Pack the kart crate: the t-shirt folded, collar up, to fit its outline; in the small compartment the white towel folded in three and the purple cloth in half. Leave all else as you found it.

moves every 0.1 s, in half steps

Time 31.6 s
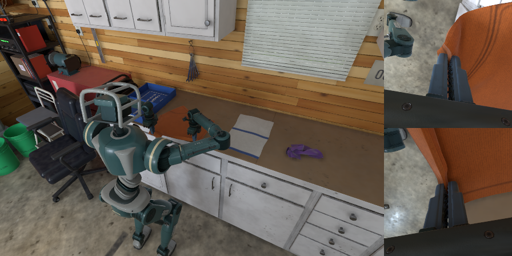C538 R495738517499600497547503588004e532680453 L420734537499600499547501588004e348673559

R502488504494500503500 L510468523498500502500e506478497
R503488506494500503500 L512466523498500502500
R503488506494500503500 L515466527498500500500
R505488508494500505500 L517468530498500500500
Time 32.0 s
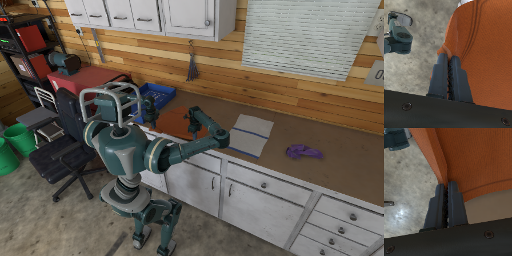C538 R496736518497600493547508588004e531679455 L423727543499600497547503588004e349670559

R505488510494500505500 L517468532496500502500
R505490510494500503500 L518470534
R505490512494500503500 L520474536498500500500
R507492513492500503500 L520478538498500500500
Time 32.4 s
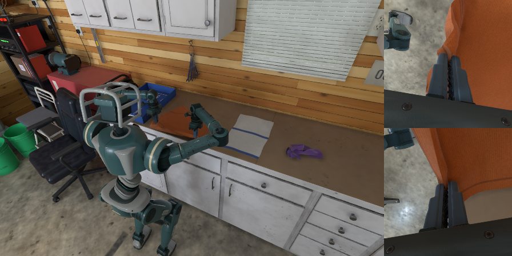C538 R497733520494599488547513587004e530679458 L427721550497600495547506588004e353668559

R507494513492500505500 L520484540496500502500
R507496513492500505500 L522488542
R508496515494500503500 L522492540498500500500
R508498515494500503500 L522498542498500500500
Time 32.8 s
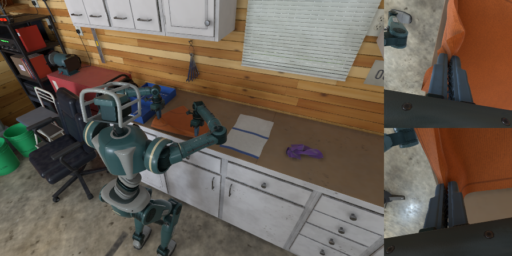C538 R499732523491598483546519587004e529679462 L432718559496600492547508588004e358668559

R508502515492500503500 L522506542498500502500e530502499
R508504515492500505500 L522512542498500502500e534502499
R508506515492500505500 L522514542498500500500e532506499
R507508513494500503500 L520520540498500500500
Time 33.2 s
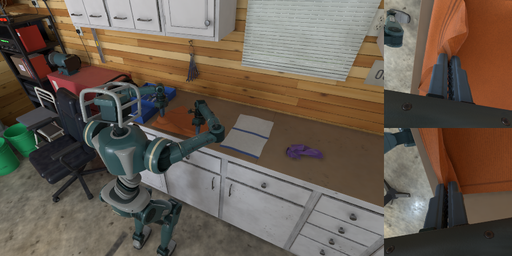C538 R500733527488597478546525585004e527679466 L437721568495599490547511588004e365669558

R507508511494500503500 L520524538498500500500
R507508511494500503500 L520528534498500502500
R505510510494500503500 L517530532498500502500
R503512508494500503500 L515532533498500500500
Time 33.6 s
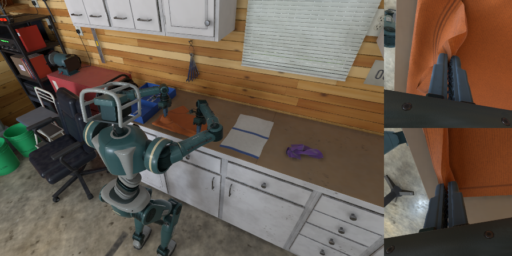C538 R502735529486595474545530584004e525680470 L441727576493599488546514587004e372673558

R503512508494500503500 L515534529498500500500
R503512506494500503500 L515532525498500502500
R502512504494500503500 L512532523498500502500
R502510502494500503500 L510530523
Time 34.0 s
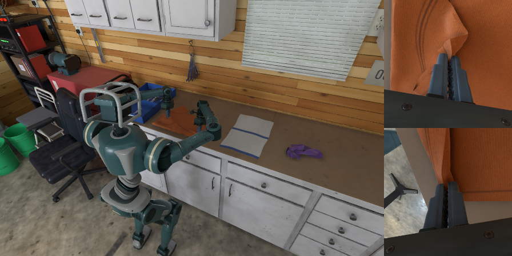C538 R502738530484594469544534583004e523682473 L444734581492599486546516587004e379678557

R500510502496500502500 L508530519498500500500
R500510502496500502500 L508526515
R502508500496500502500 L507522511
R500504500 L505512508
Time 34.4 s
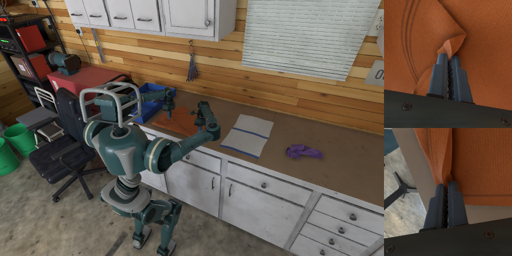C538 R502740530483593467544537582004e522683474 L445739584492599485546517587004e383681555

hold
hold
hold
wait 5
R503498506506500497512 L503500506502500500512
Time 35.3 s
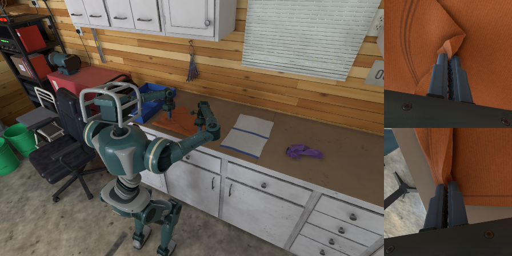C538 R502740530483593467544537582006e522684474 L445739584492599486546516587004e384682555

R505496510512498495525 L505500512506500497524
R507496511514498495500e507488489 L507500511508500495500
R507498511512500495521e505490491 L507500511508500495524
R507500511512500495500e505494491 L505502512508500495500
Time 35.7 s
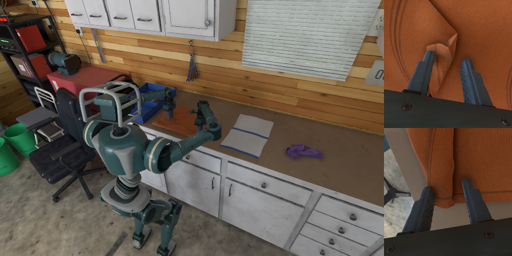C538 R504739533487596476545527585040e523682473 L447739587495599491547511588039e383681555

R507502513513500493500e507496487 L507502513510500495500
R510500517513500493500 L510500517510500495500
R510500521513500493500 L512500521510500495500
R512502523513502493500 L512504523510500495500
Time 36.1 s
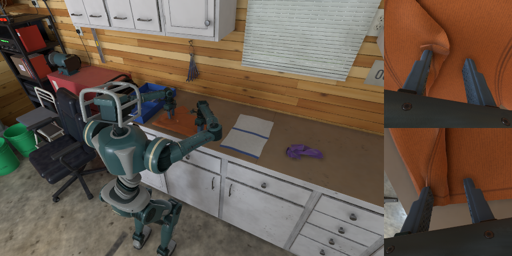C538 R506739537493599486546516587040e524681471 L449740591499600498547503588040e383681555

R512502523513502493500 L512502523510500495500
R512502523513500493500 L510500523508500495500
R512502523514500495500 L512498523508500495500
R512504523512500495500 L512498523510500495500
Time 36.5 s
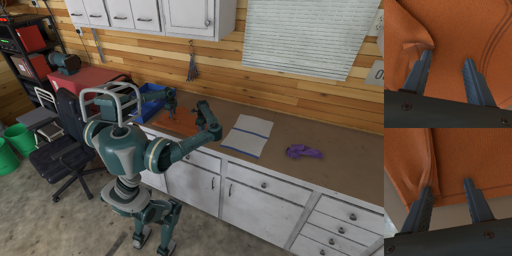C538 R509740542497600496547505588040e524681471 L451740596502600504547496588040e385681554

R512500523511500493513 L510496521510500495513
R510478515508500495500 L504478516e506482497
R509454509504500500524e498474500 L499456510500500500520
R511444505 L497446506
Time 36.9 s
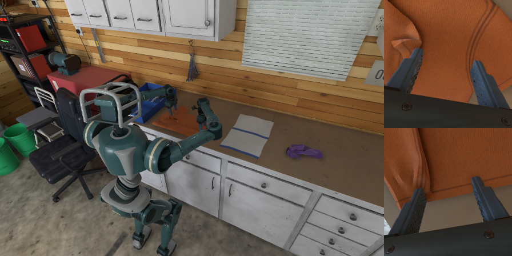C538 R511733545499600500547500588064e524679471 L452733599504600507547492588066e387678554

R510444503500500500514 L492446505498500502511
R514448495 L482450504
R519450488500500500507 L474448501496500500507
R520450484 L468450499
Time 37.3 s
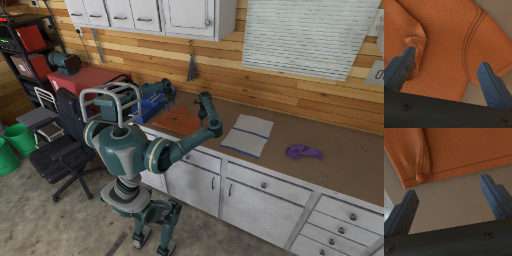C538 R514722543500600500547500588081e524674470 L448722599503600505547494588080e385673554

R518450482500500500507 L470450497496500502508
R518450482 L470452497
R520452482500500500507 L470450499498500502507
R518450484 L468450499498500502500
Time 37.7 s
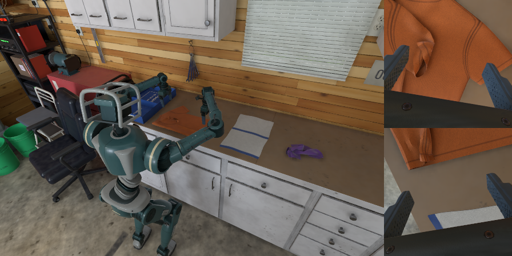C538 R518711540500600501547500588095e525670466 L441711599501600503547497588095e379668555

R518450484498498500508 L468450497496500502507
R520450484e499474490 L470452497e482472498
R520452484500500500507e499474488 L468452499496500500507e482470498
R518452482 L468450499
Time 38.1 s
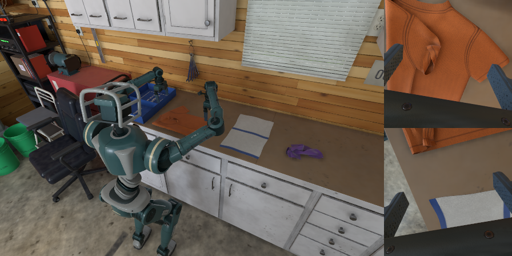C538 R523700536499600500547500589110e525665464 L434701599501600501547499588109e375662555

R516454484 L472454499498500502500
R511472491 L484472498
R504490498 L494490499
hold
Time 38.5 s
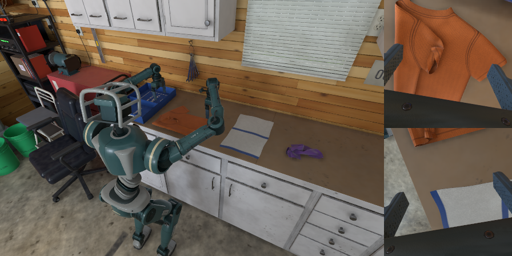C538 R525695534499600500547500588110e525663463 L431695598500600500547500588109e373659554

hold
B501500500
B507501500
B516502499
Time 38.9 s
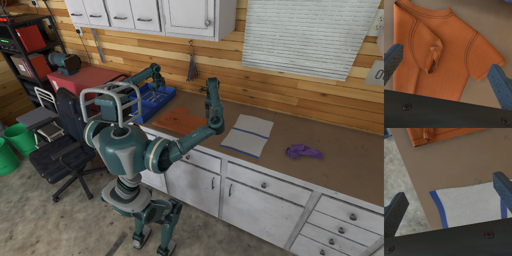C538 R525695536500600501547500588110e525663464 L432695600500600500547500588109e373659555

L502504504498500500500 B519502499
B512501499
hold
B500500500
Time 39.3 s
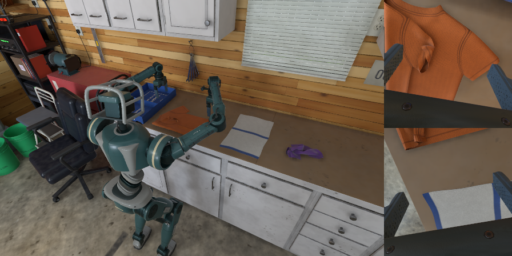C538 R527695540499600500547500588110e527663469 L434696604500600499547501588109e376660560

B502500500
B504501500
B505501500
B505501500
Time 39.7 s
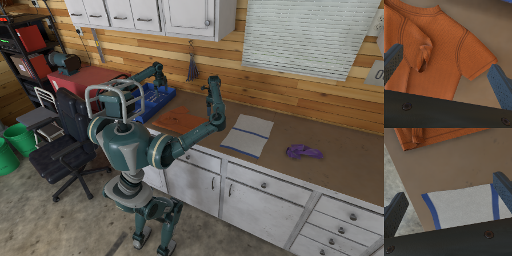C538 R527695542499600500547500588110e528663470 L434696606500600500547501588109e376659561

B506500500
B507500500
B508501499
B508501499
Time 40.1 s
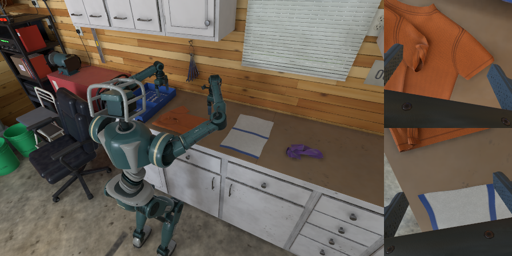C538 R529695544499600500547500588110e529663472 L436696609500600500547501588109e378659564

R500500500 B509501500
B510501500
B510501499
B510501499
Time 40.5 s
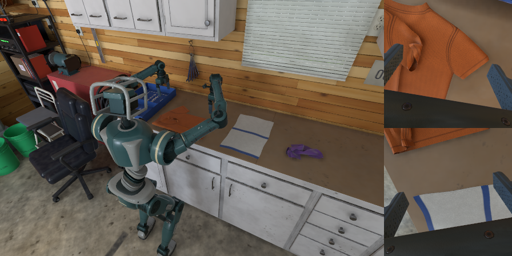C538 R531696548499600500547500588110e530663476 L438696613500600500547501588109e379659568

B511502500
B511502500
B511501500
B510501499
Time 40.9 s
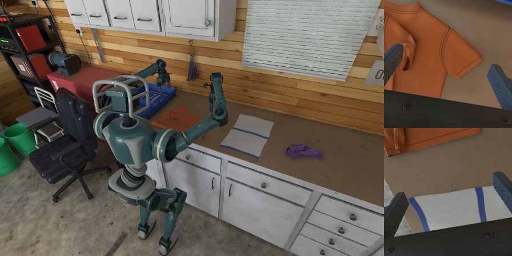C538 R532695553499600500547500588110e532663481 L439696617500600500547501588109e381659572

B510501499
B510501499
B510501500
B509501500
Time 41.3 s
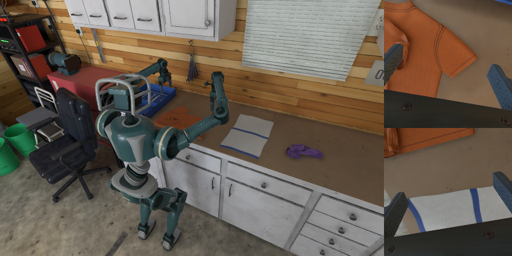C538 R534696556499600500547500588110e534663484 L441696621500600500548501588109e383659577

B509501500
B508501499
B507501499
B506501500
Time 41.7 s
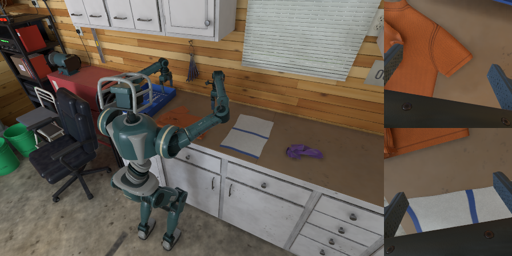C538 R535696559499600500548500588110e535663487 L443696624500600500548501588109e384659580

B506501500
B505500500
B503500500
B502500500
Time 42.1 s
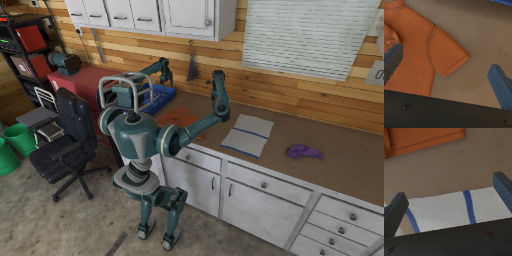C538 R536696561499600500547500588110e536663489 L443696626500600500548501588109e385659582

hold
hold
B501500500
hold
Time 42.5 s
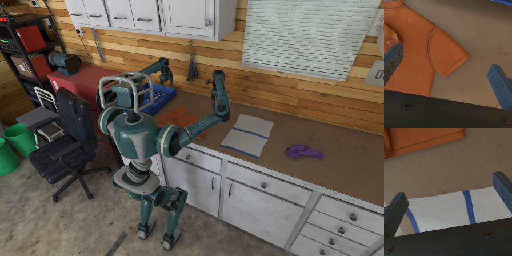C538 R536695561499600500547500588110e536663490 L443696626500600500548500588109e385659582

B502500500
B503501500
B503501500
B503500500
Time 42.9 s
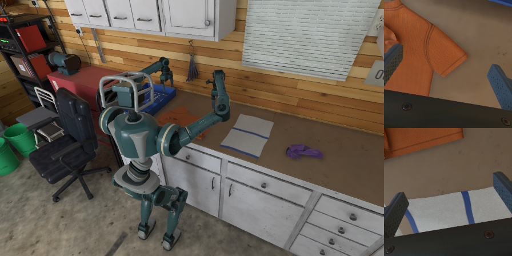C538 R536695562499600500547500588110e536663491 L444696627500600500548501588109e385659583

B504500500
B505500499
B505501499
B505501500
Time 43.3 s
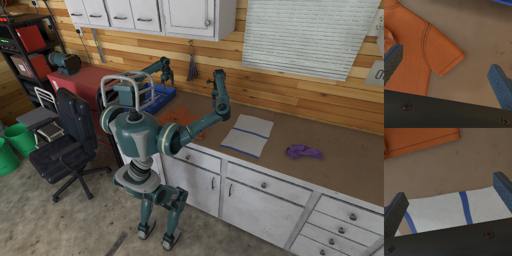C538 R537696564499600500548500588110e537663492 L445696629500600500548501588109e386659585

B505501500
B505500500
B505500500
B505501500
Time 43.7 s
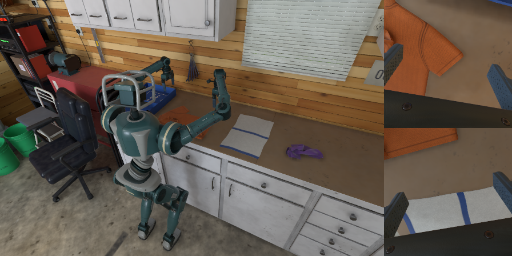C538 R538696565499600500548500588110e538663494 L445696630500600500548501588109e387659587

B495499500
B489498501
B490499501
hold
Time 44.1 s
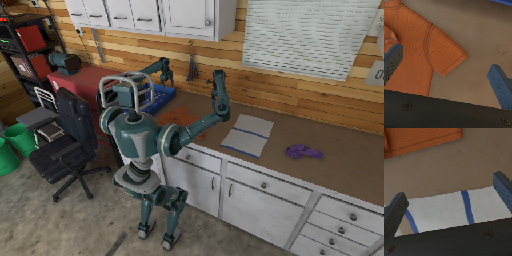C538 R537695562500600501548500588110e537663491 L444695627500600500548500588109e386659584

hold
hold
hold
hold
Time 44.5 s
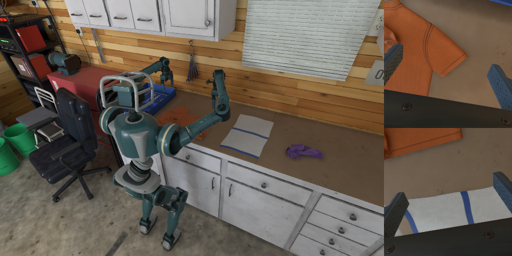C538 R537695563499600500548500588110e536663491 L444695628500600500548500588109e386659584

hold
hold
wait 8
B498500500
B495499500
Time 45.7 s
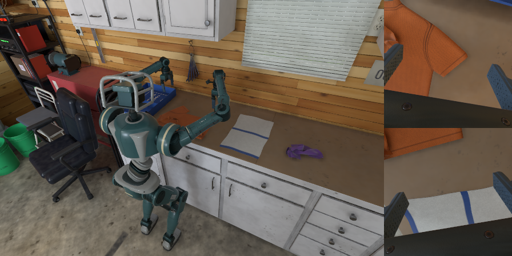C538 R537696563499600500548500588110e536663491 L444696627500600500548501588109e386659583

B494499500
B496500500
R498510504500500500487 L506510501500500498488 B502500500
R493532513 L519532504495500492500
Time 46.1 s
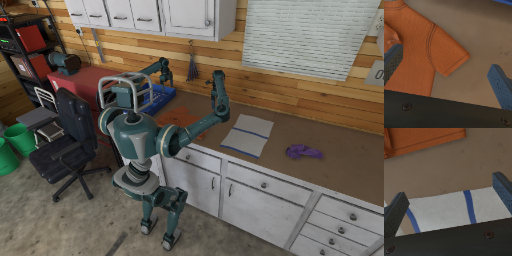C538 R536696561500600500548500588104e536663490 L444696626500600500548500588106e385660582

R490550519500500500481 L533550505493500491479
R486556518 L536554500495500488500
R484554518500500500484 L534550501495498486484
R486554520 L534554503493498487500
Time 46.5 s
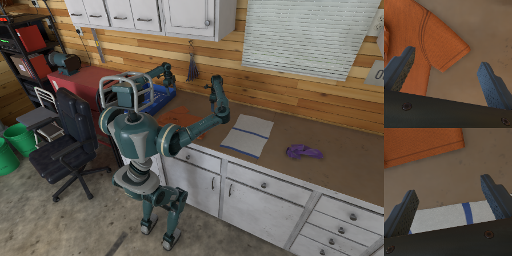C538 R533707565500600500547500588076e536668492 L451707627509599495547500588077e388667584

R486556520500500500483 L537556504493500487484
R486556520e497518512 L536554502495500486500
R486556520500500500483e495516513 L536552502495500488483
R486554520 L534554503495500488500
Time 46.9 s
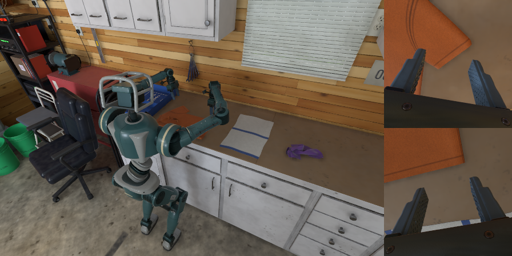C538 R530719570500600500547500588051e536672496 L459719627518598490547501588052e392674584

R486556520500500500483 L536554502495500486483
R486554520 L536554502495498486500
R487550515 L532550501495498490500
R495542509 L520540500
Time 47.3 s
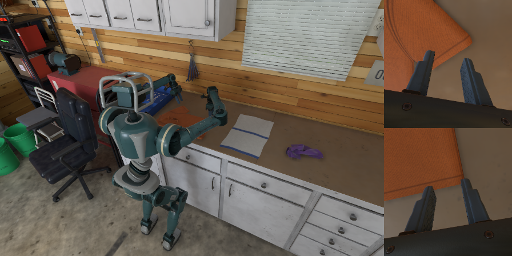C538 R527731574500600500547500588034e534678499 L466731627526595486547500588035e398682583

R498534502 L512532497500500498500
R500530500 L508528497
R500528500 L508528497
R500530500 L510528495
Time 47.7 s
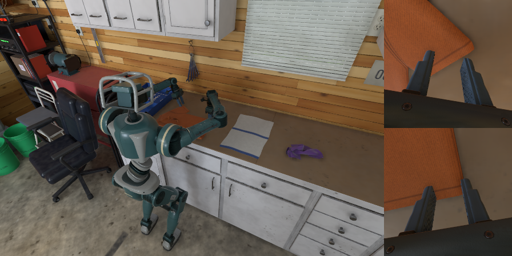C538 R527738574500600500547500588034e534681500 L469737627527595485547500588035e400685582

R500526500 L508524495
R500514500 L504514498
hold
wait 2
R500502500 L500502500
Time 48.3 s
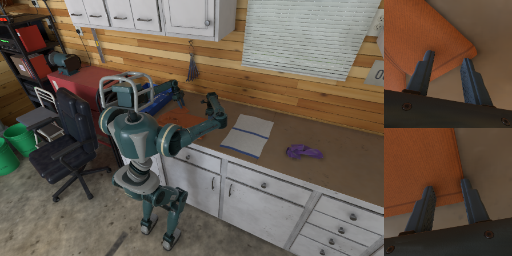C538 R527742574500600500547500588034e534683500 L470741626527595485547500588035e401687581

R500504500 L500504500
R500506500 L500506500
R500508500 L502506500
R500508500 L502506500
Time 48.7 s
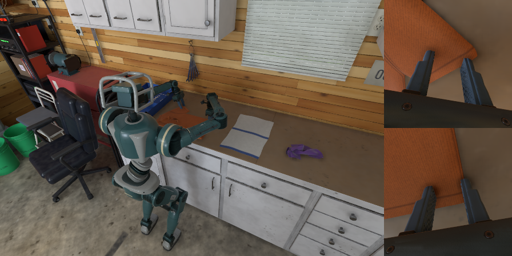C538 R527743574500600500547500588034e534684500 L470742626527595485547500588035e401688581

R500506500500500500494 L502506500500500500494
R500508500 L502506500
L502508498
L502508500
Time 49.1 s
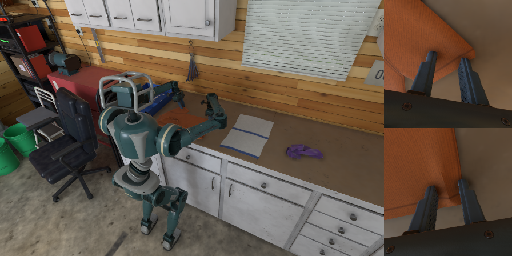C538 R527743574500600500547500588028e534684500 L470743626527595486547500588029e401688581

R500508500500500498494 L502508500500500500494
hold
R502508502
hold
